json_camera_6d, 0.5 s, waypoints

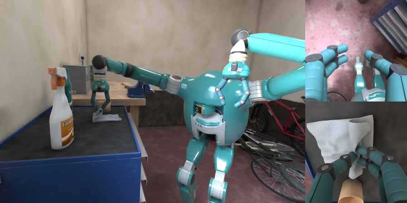R -271 35 908, -4 98 21, -96 2 -28, 0, tips 0 -6 146, 12 9 146, -12 8 146. L 284 4 633, -16 99 2, -83 -15 54, 30, tips 0 24 145, 12 -23 147, -12 -23 147. Camera 289, 5 -98 -20
{"right": {"position": [-0.271, 0.035, 0.908], "rotation": [0.278, 0.211, -0.937, -0.960, 0.020, -0.281], "gripper": 0.000, "thumb": [0.000, -0.006, 0.146], "index": [0.012, 0.009, 0.146], "middle": [-0.012, 0.008, 0.146]}, "left": {"position": [0.284, 0.004, 0.633], "rotation": [-0.533, -0.067, -0.843, -0.830, -0.150, 0.537], "gripper": 0.030, "thumb": [0.000, 0.024, 0.145], "index": [0.012, -0.023, 0.147], "middle": [-0.012, -0.023, 0.147]}}

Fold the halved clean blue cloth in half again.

{"right": {"position": [-0.244, 0.052, 0.918], "rotation": [0.316, 0.211, -0.925, -0.948, 0.031, -0.317], "gripper": 0.001, "thumb": [0.000, 0.000, 0.143], "index": [0.012, 0.006, 0.145], "middle": [-0.012, 0.002, 0.144]}, "left": {"position": [0.284, 0.004, 0.633], "rotation": [-0.533, -0.067, -0.843, -0.830, -0.150, 0.537], "gripper": 0.030, "thumb": [0.000, 0.024, 0.146], "index": [0.012, -0.023, 0.147], "middle": [-0.012, -0.023, 0.147]}}
